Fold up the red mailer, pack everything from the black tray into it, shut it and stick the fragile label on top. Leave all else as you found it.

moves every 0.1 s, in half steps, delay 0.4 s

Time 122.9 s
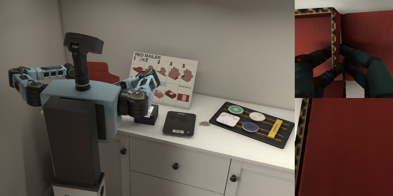C531 R439757674510560579401502512029t519478632i519524630m481510628r481477632e503690614 L387762672502600502402501518000t518498626i519485628m481495629r481507630e331693619

hold
R508504502508496502500t500506498i500500501m500502502r500508498
R511500504505496503500t500510496i500493499m500496499r500515495
R515496506502494504500t500514495i500487496m500490496r500520492
R516494509500494504500i500487496m500488495r500518493 L500520496496500502500
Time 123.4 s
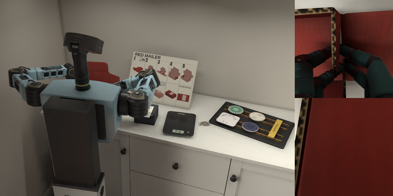C531 R439757674510560579401502512024t519478632i519518628m481508627r481477632e503690614 L387762672502600502402501518000t518498626i519485628m481495629r481507630e331693619

R517492507498492503500i500492497r500516494
R513490505497492505500i500499500
Rm500490495
R509494501
R507496500t500509497i500497499r500511496
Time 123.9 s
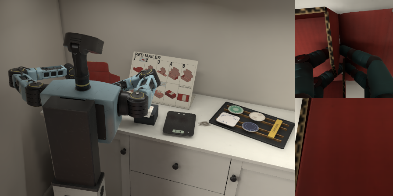C531 R441757675512562578401503513011t519482630i519509626m481506627r481483630e503690614 L388762672502600502402501518000t518498626i519485628m481494629r481507629e331693619

hold
hold
hold
hold
R503498499t500504499i500499500m500494497r500506498e514492496
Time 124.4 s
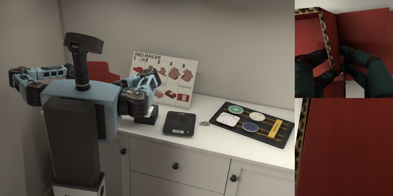C531 R441756676511563577401503513009t519483630i519508626m481506628r481484630e504689613 L388762672502600502402501518000t518498626i519485628m481494629r481507629e331693619

R500498500t500499500i500501500m500501500r500499500e510492499
R498496499t500498500i500502500m500502500r500498500
Rt500498500i500503500m500503500r500498500
R499496502
R499496502
hold
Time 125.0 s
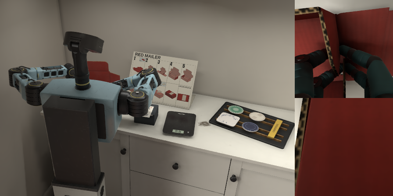C531 R441756676511563577401502512010t519482631i519508626m481507628r481483630e504688614 L388762672501600502402501518000t518498626i519485628m481494629r481507629e331692619

hold
hold
Ri500498499
hold
R497500501
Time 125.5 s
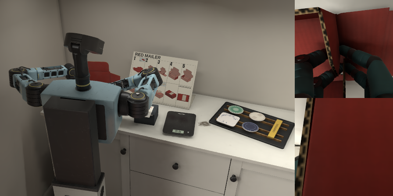C531 R441755676508563578400500510016t519480631i519512627m481510628r481481631e505687613 L388762672501600502402501518000t518498626i519485628m481494629r481507629e331693619

Ri500498499
hold
Ri500498499r500500499
Rt500500499
Ri500498499r500501499
hold
Ri500498500
R503498499495498497500t500501500i500504503m500502502r500502500
R507496500487492495500t500504499i500500502m500498500r500507498
R510498499482490492500t500506499i500497501m500495499r500510498
R509504501481492489500t500504499r500507498
R506506501483496490500t500502500i500497499m500498499r500504499
Rt500496502i500509502m500513503r500494502
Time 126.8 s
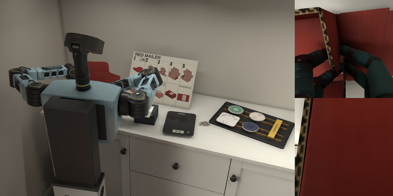C531 R441755676507563577400501509016t519479630i519512627m481510628r481480630e505687613 L388762672501600502402501518000t518498626i519485628m481494629r481507629e331693619

R499500502500500500500i500511502m500516503r500493502 L499500502500500500500
Ri500511503m500514503
Ri500507502m500504501r500498501
Rm500499500 L500502500
Ri500501500r500501500
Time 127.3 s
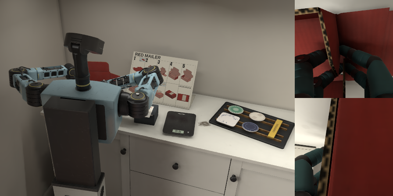C531 R443755675508571570400507504014t519483630i519514629m481511629r481484629e506685613 L388762672501600502402501518000t518498626i519485628m481494629r481507629e331693619

R502500497i500499500
Ri500497499
Ri500496499
R502502497498500499500i500495499 L499510497
R506504494495500497500i500494499 L497520494497500501500
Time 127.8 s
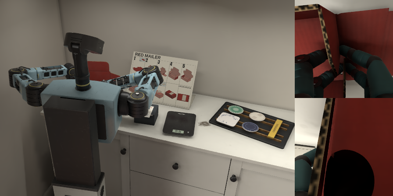C531 R442755676507570571400506505029t519480631i519526632m481521631r481479631e506685613 L388761672501600502402501518000t518498626i519485628m481494629r481507630e331693619

Ri500494499 L497524494
Ri500494499
Ri500495498
Ri500495498
Ri500495498
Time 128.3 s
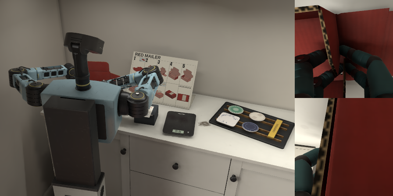C531 R442756675508570571400506505027t519480631i519524632m481521631r481480631e506685613 L388762672501600502402501518000t518498626i519485628m481494629r481507630e331693619

hold
Ri500496499
Rt500502500i500498500m500497500r500502500
Rt500505500i500501500m500495500r500505500
Rm500495500
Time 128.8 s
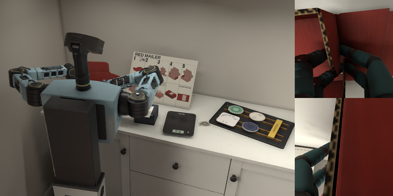C531 R443756675508571570400507504024t519480631i519520631m481521631r481480631e506685613 L388762672501600502402501518000t518498626i519485628m481494629r481507629e331693619

Rt500505500m500495500r500505500
Rt500505500m500495500r500505500
Rt500505500i500500501m500495500r500505500
Rt500505500i500500501m500499500r500505500
Rt500503500r500500499
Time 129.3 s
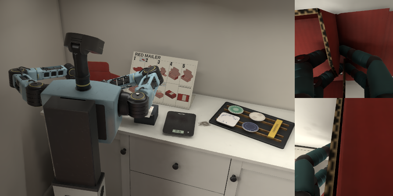C531 R443756675508571570400507504021t519485631i519522631m481516631r481484631e506685613 L388762672501600502402501518000t518498626i519485628m481494629r481507629e331693619

Rt500506497i500489496m500488495r500510495
Rt500513493i500476491m500475488r500522489
Rt500520488i500468483m500466479r500531481
Ri500476487m500470481r500528483
Rt500517490
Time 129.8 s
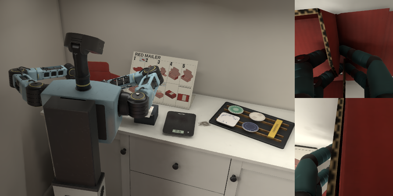C531 R443756675508571570400507504016t519490631i519522632m481515632r481487631e507685613 L388762672501600502402501518000t518498626i519485628m481494629r481507629e331693619

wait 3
R496504500499500490500
R496506500498500483500
R493508500498500476500
R491506499498500471500
R491508499499500469500t500516491m500473483
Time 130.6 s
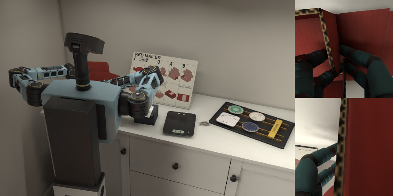C531 R443756675508571570400507504003t519493629i519512629m481510630r481491630e507685613 L388762672501600502402501518000t518498626i519485628m481494629r481507629e331693619

R492510498499500469500
R494510499498498476500i500476487m500475485r500531481
hold
Rm500478486
hold
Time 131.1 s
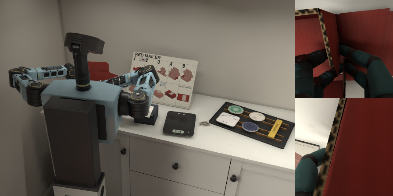C531 R443756675518570569402520505003t519493629i519513629m481508629r481489630e500685614 L388762672501600502402501518000t518498626i519485628m481494629r481507630e331693619

hold
R498504499506496510500t500514492i500478489m500482489r500532482
R500500500512494523500t500512494i500482491m500485492r500528485
R503498499518494533500t500510495i500485493m500488494r500526487
R503496499522494538500t500509496i500487495m500489494r500523488e559504490
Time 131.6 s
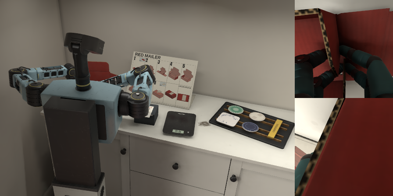C531 R443757675526568569405530505003t519493629i519513628m481505629r481486631e496685615 L388762672501600502402501518000t518498626i519485628m481494629r481507629e331693619

R502498501522496538500t499508497i500489496m500488494r500521490
R503498502519496534500i500490497r500519491
R502506504515496525500t499509496i500493497m500488494
R502514504i500495498r500518491
R502520504t500509496r500516492
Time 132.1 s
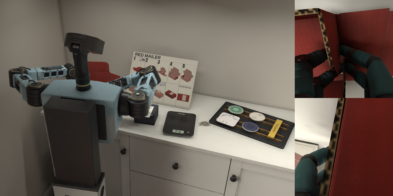C531 R443756675513565575401513506004t519492630i519512628m481509630r481489631e503686614 L388762672501600502402501518000t518498626i519485628m481494629r481507629e331693619

R500524504r500515492
R498528503t500509496i500493497m500484492r500513493
R498530503
hold
hold
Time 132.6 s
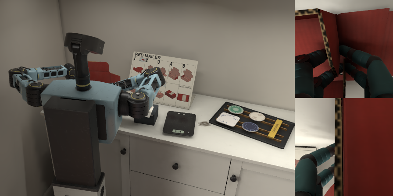C531 R443756675504563577400499505005t519491630i519512628m481511631r481491630e509687612 L388762672501600502402501518000t518498626i519485628m481494629r481507630e331693619

hold
Rt500507497i500496498m500487494r500510495
Rt500506498i500498499m500489495r500508496
R499530506t500505498i500499500m500491496r500507497
Rt500504499i500500501m500492497r500506498
R499532506i500501501 L498522496496502500500
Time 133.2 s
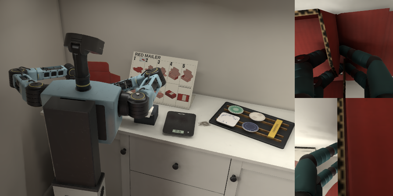C531 R443756675502564577400499504004t518491630i519512628m481511631r481491630e509687612 L388762672501600502402501518000t518498626i519485628m481494629r481507630e331693619

Rt500504499m500493497r500505498
R497532505i500501500
Rt500504499
Ri500501500m500494498
Rr500505499
hold
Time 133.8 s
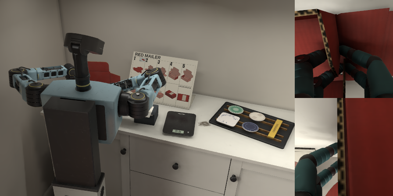C531 R443756675502565576400498504007t518490630i519513629m481511631r481490630e509687612 L388762672501600502402501518000t518498626i519485628m481494629r481507630e331693619

Rt501504499i500501500
Rr500505498
hold
Rt500503499m500496499r500504499
Rt500501500m500499500r500501500
Rt500499500i500501500m500501500r500499500
R499530506t500497500i500503500m500503500r500497500
Rt500495500i500505501m500505500r500495500
Rt500490500i500507501m500508500r500490500
Rt500492500i500503501r500492500
Rt500496500r500495500
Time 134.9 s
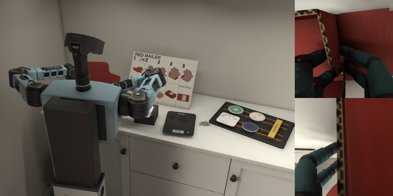C531 R443757675501565576400498503010t518488631i519515629m481512631r481488631e510687612 L388762672501600502402501518000t518498626i519485628m481494629r481507630e331693619

Ri500500501
R501526505517504494500
R501520505518504492500
R501510505
R501500505
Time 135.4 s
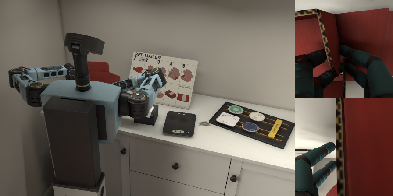C531 R443757675500566575400497503026t518479631i519520630m481520631r481479631e510687612 L388762672501600502402501518000t518498626i519485628m481494629r481507630e331693619

R501490503
R500480500515504495500e491492504
R499470497513504494500e489482503 Le503504502
R499462495510502490500
R499460495510502487500i500499500
R499464495508500486500
